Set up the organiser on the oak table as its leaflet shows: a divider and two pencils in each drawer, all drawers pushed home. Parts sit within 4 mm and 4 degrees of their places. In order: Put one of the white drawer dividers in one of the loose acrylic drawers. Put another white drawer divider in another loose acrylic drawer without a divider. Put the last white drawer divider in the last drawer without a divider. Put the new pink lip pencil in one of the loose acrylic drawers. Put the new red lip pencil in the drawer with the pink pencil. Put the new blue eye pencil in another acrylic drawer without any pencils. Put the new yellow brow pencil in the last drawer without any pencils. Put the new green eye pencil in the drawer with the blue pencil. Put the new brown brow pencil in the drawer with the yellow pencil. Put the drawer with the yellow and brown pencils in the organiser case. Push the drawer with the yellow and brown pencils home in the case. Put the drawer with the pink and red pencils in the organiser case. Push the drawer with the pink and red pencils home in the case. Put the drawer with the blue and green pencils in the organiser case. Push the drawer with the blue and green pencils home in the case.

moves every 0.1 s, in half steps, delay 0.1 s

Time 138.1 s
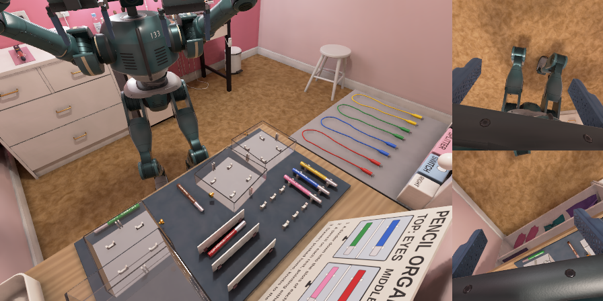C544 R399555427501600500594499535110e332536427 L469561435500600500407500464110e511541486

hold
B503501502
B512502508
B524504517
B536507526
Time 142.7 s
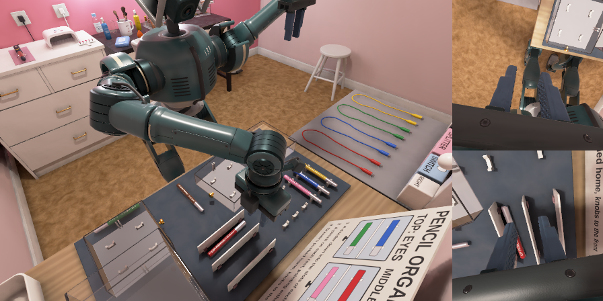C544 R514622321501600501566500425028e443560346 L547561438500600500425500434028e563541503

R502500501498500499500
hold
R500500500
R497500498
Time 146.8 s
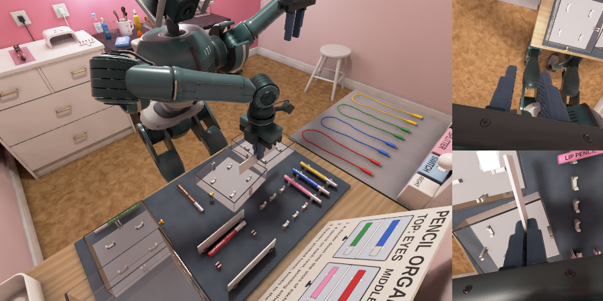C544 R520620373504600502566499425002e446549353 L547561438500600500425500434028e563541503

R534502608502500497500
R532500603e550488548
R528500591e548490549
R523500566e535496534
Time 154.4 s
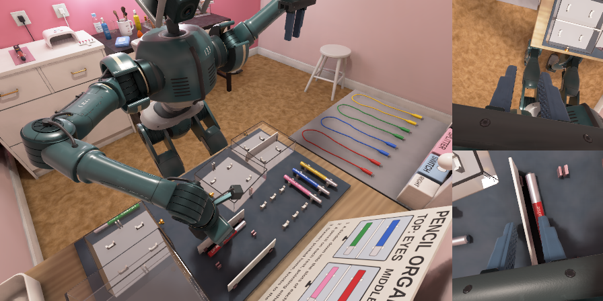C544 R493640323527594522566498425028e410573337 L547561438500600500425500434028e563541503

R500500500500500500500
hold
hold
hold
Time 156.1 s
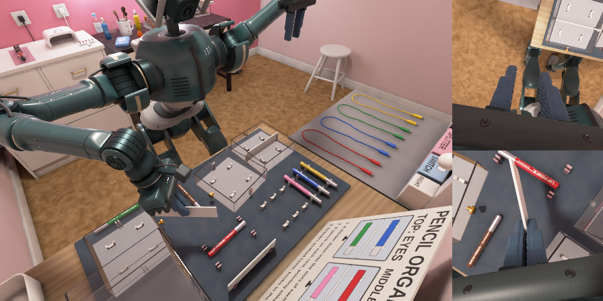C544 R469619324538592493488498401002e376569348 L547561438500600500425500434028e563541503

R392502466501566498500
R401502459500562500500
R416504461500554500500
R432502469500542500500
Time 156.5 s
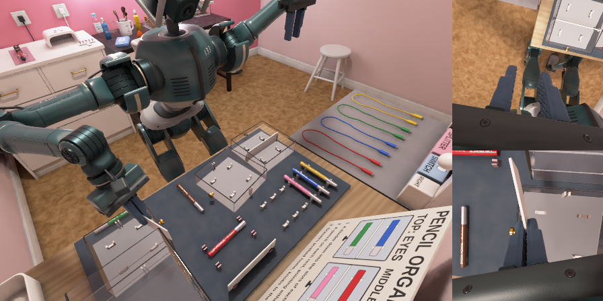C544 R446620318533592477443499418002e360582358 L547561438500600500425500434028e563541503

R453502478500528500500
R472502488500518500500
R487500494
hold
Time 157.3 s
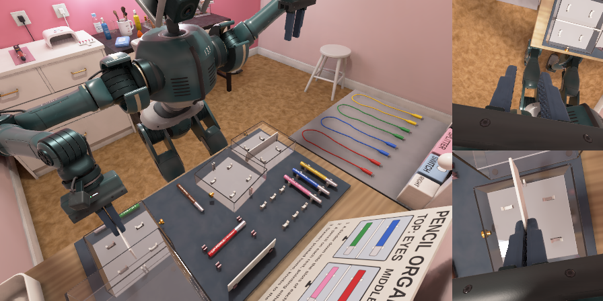C544 R435620313527591469425500434002e355588363 L547561438500600500425500434028e563540503

R501530498
R499522502
R497516505
R497514505
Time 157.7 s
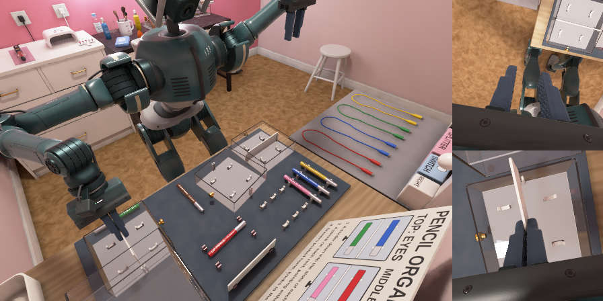C544 R435626312527591469425500434002e355588364 L547561438500600500425500434028e563540503

R498514503
R498514503502500501500
R499514502504500505500
R500514500504500505500
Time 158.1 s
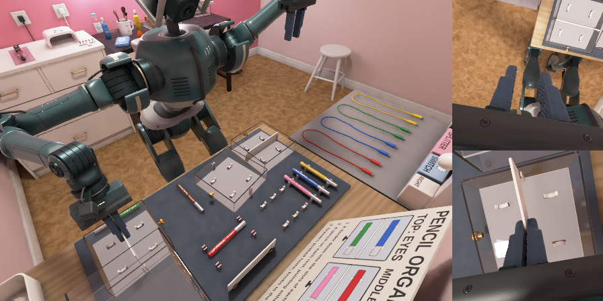C544 R435629313526592470425500434002e354589364 L547561438500600500425500434028e563540503

R501514498504500505500
R501514498505502503500
R501516498503500502500
R500518500502500501500
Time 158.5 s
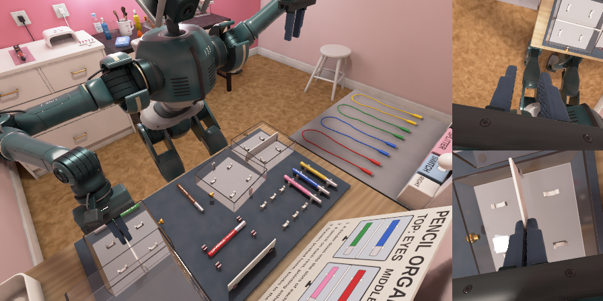C544 R435632313523594473425500434002e356587363 L547561438500600500425500434028e563540503

R500522500
R500526500
R500524500
R500520500
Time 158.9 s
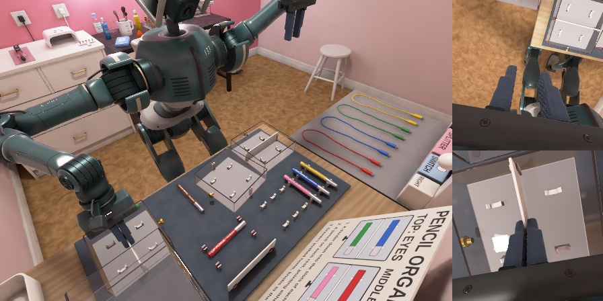C544 R435637313523594474425500434002e356587362 L547561438500600500425500434028e563540503

R500512500
hold
hold
R500502500500500500526
hold
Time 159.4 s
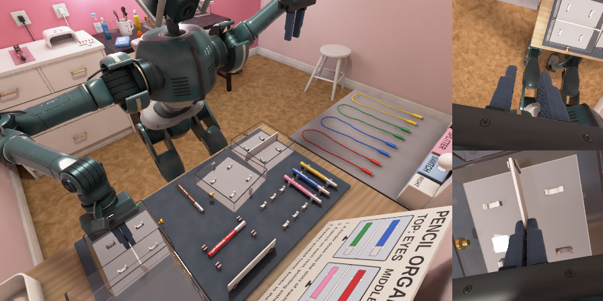C544 R435639313523594473425500434002e356587362 L547561438500600500425500434028e563540503

hold
hold
hold
hold
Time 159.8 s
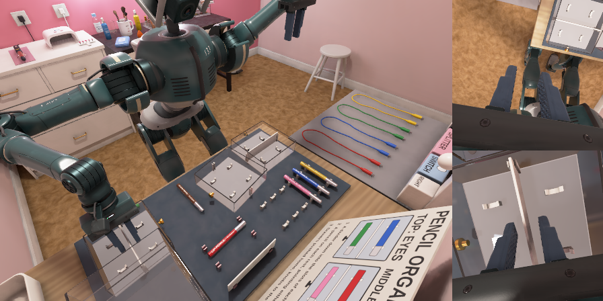C544 R435639313523594473425500434028e356587362 L547561438500600500425500434028e563541503

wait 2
R500490500
R500474500
R500454500502506501500
R500436500504518500500
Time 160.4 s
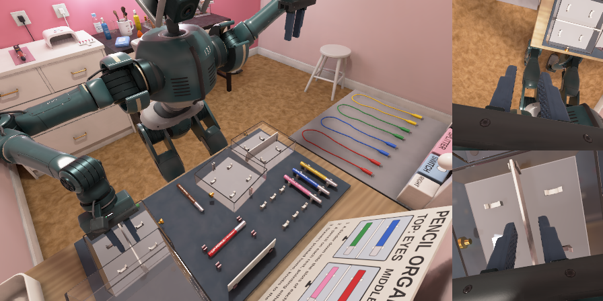C544 R435637313523594473425500434028e356587362 L547561438500600500425500434028e563540503

R514436504507532500500
R540452508513544499500
R568470512514552500500
R588488517514556500500e585430440
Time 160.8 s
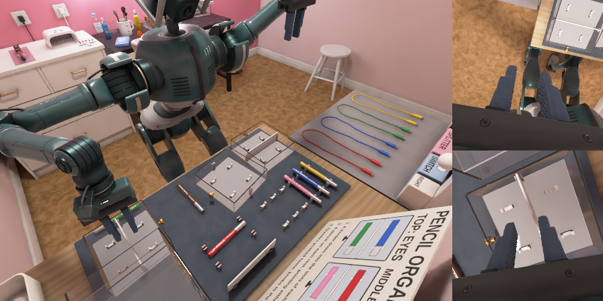C544 R439624314518595475412504452028e361582357 L547561438500600500425500434028e563540503

R600496518514558500500e600430442
R601496511514560500500e612436449
R602500500515560498500e615450459
R600498480514562497500e619462468
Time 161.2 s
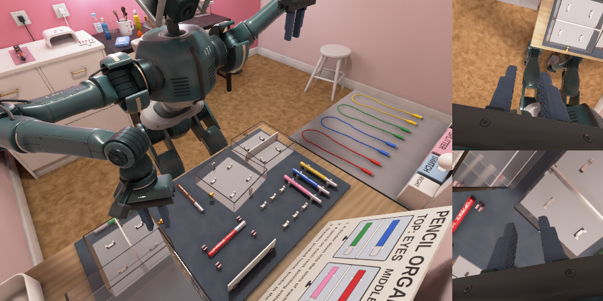C544 R459622317508598480400507493028e382568345 L547561438500600500425500434028e563541503

R594498459514562497500e619476475
R587498444515560498500
R581498435513556499500
R576498432513554499500
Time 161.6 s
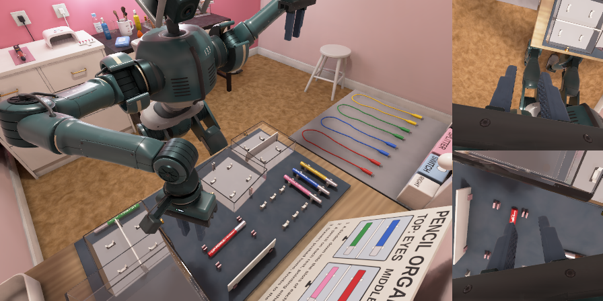C544 R480622310502599489408506539028e407562340 L547561438500600500425500434028e563541503

R565498437511548497500
R552498447508540498500
R539498461506528499500
R526498474503518499500
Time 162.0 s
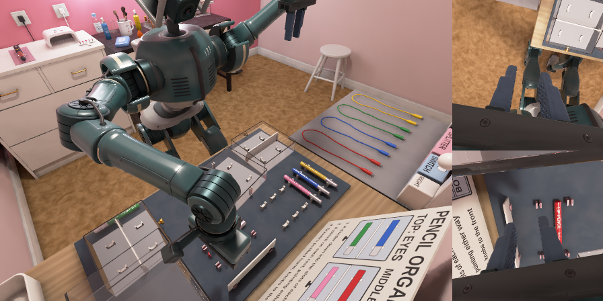C544 R494622297501600498427502569028e431566341 L547561438500600500425500434028e563541503

R511500486500510500500
hold
R499500497
hold
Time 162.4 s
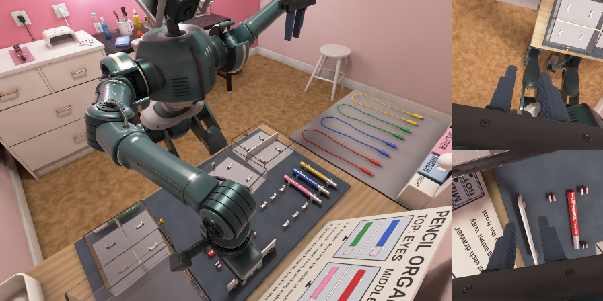C544 R498621294501600500434501575028e439568342 L547561438500600500425500434028e563541503

hold
R514506508
R529514518
R551524532
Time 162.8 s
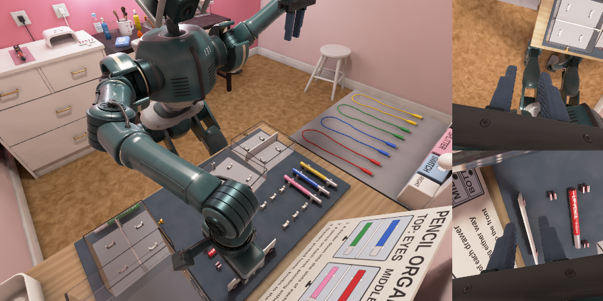C544 R500622295501600499434501575028e440568343 L547561438500600500425500434028e563541503

R562532536
R549546531
R525556516
R507552504
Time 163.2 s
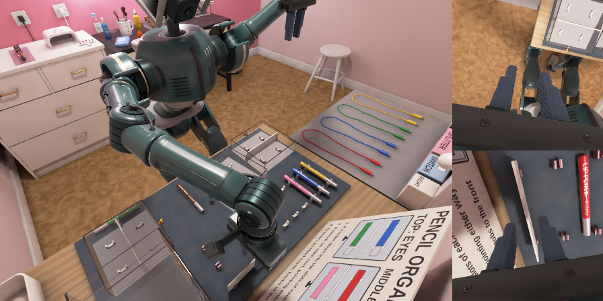C544 R510630302501600499434501575028e448572345 L547561438500600500425500434028e563541503

R502540501
R500530500
R501524498
R498514499
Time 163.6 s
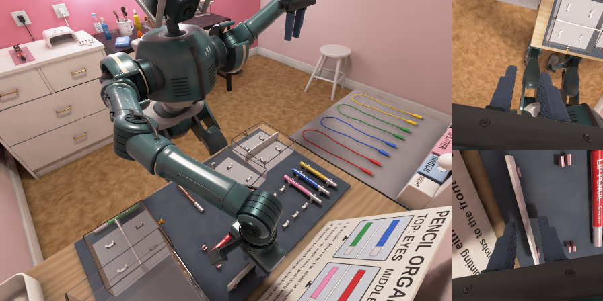C544 R511639302501600499434501575028e449576345 L547561438500600500425500434028e563541503

hold
hold
hold
R501500498500500500472
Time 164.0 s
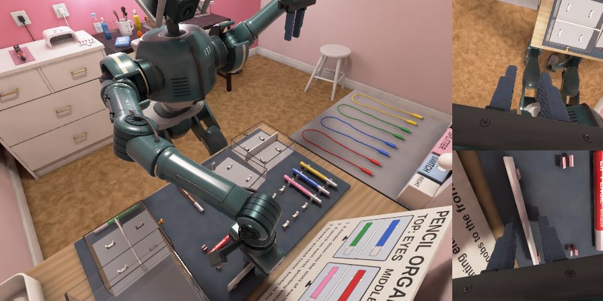C544 R510640302501600499434501575028e448577345 L547561438500600500425500434028e563541503

hold
R502500501
hold
hold
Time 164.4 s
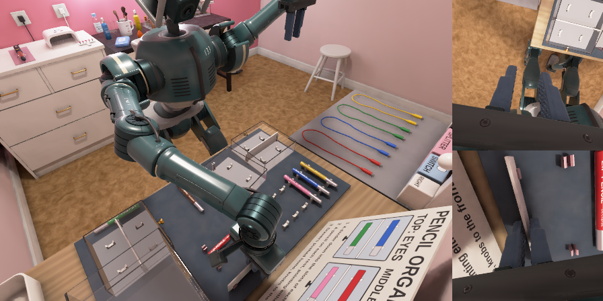C544 R511640302501600499434501575004e449577345 L547561438500600500425500434028e563541503

hold
R500498500
R500484500
R500468500500498500500
R500452500500490500500
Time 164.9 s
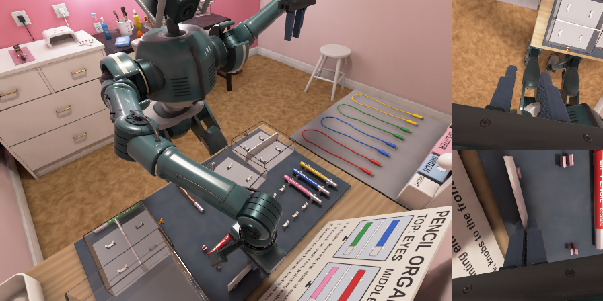C544 R511639302501600499434501575002e449577345 L547561438500600500425500434028e563541503

R500442500500478500500
R499432509500460500500
R495432523497444501500
R490450550497436501500
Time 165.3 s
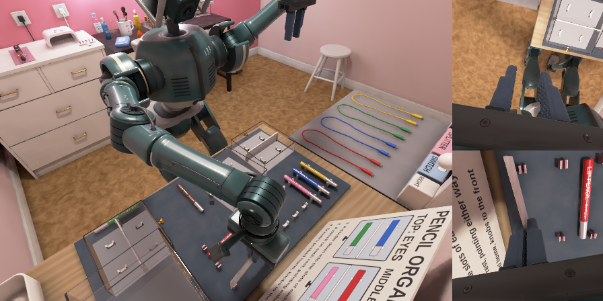C544 R511627303501600499422501563002e448571345 L547561438500600500425500434028e563541503

R487474577497434501500e437456487
R487492593498434499500
R484500601500434500500
R484502605499434502500
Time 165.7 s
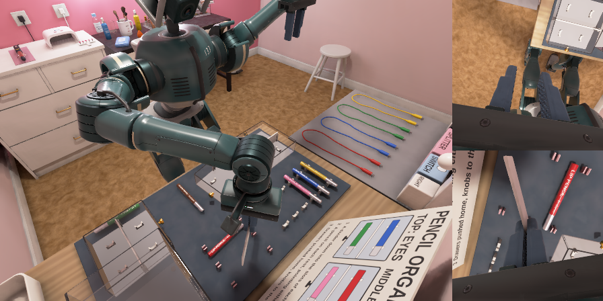C544 R508620317502600496402502519002e436562343 L547561438500600500425500434028e563540503

R484502605499434502500
R486502605498434499500
R486504602500434500500
R486502598499438502500
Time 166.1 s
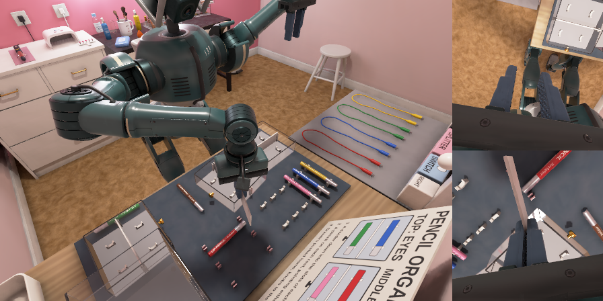C544 R505620339503600495405502470002e428560342 L547561438500600500425500434028e563541503

R487502589499444502500
R489502574500452500500e500490504
R492502559500464500500
R495502539500476500500
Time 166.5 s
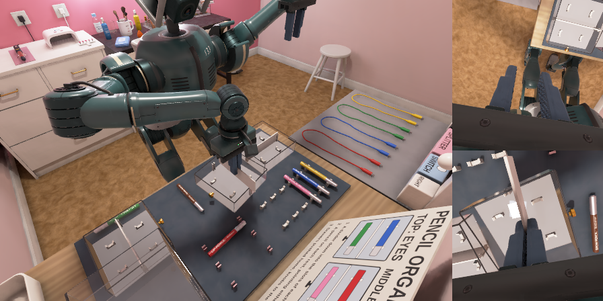C544 R502620358505600495425501433002e427558342 L547561438500600500425500434028e563541503

R497500524500486500500
hold
R501500503500498500500
hold
